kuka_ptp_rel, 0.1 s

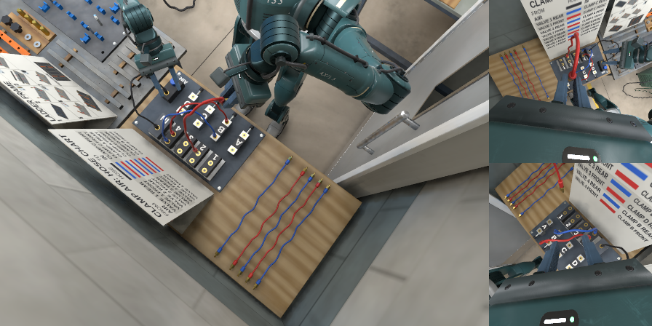R joints 86 47 -73 116 88 -66 9, 462 -68 309, 31 54 -79, 87 -50 0, 43. L joints 131 42 -82 86 115 -98 18, 454 171 566, 36 -29 -89, -58 -81 3, 12. Torso joints 486. Base. Camera 640 366 1208, -15 -12 -98, -62 79 0

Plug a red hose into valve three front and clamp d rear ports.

R: PTP_REL {A1 0.00, A2 -0.02, A3 0.00, A4 -0.06, A5 0.03, A6 -0.01, A7 -0.05}
L: PTP_REL {A1 0.13, A2 -0.01, A3 0.88, A4 1.19, A5 0.61, A6 1.23, A7 -0.64}
L: GRIP(0.2)
